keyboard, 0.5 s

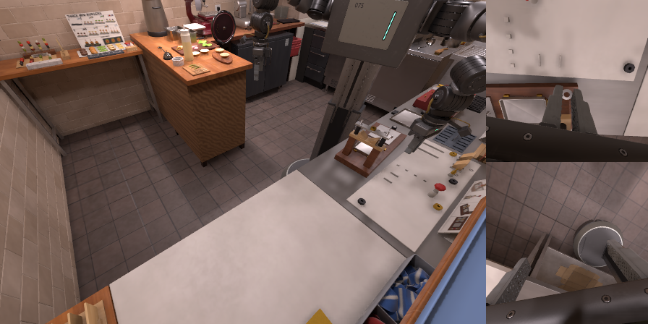R 78 394 1006, 0 100 0, 23 0 97, 110. L 644 512 579, 0 100 -1, -89 -1 -45, 14. Base. Camera 1580, 0 71 70, 100 0 0

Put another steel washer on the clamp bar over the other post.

L> a49 r46 w76 x14
